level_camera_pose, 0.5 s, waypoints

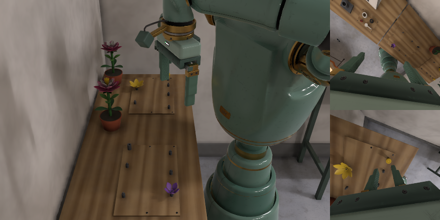R 11 746 1530, 0 100 0, 85 0 53, 35. L 28 370 634, 0 100 0, -44 0 90, 110. Base. Camera 858, 0 56 83, 100 -1 0
R503687632500600500585500553035 L507592408500600500456500590110 B500500500

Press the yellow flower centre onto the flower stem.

R507690633500600500582499557035 L507593408
